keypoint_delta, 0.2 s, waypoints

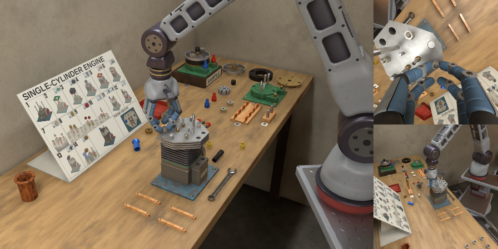R -70 572 951, -1 100 1, -93 0 -38, 11, tips 18 -13 147, 18 14 147, -18 10 146, -18 -11 146. Base. Camera 761, 0 52 86, 100 0 0

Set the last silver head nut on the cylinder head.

R495501497502500509501500492t500499500i500501500m500500500r500500500 B500500500
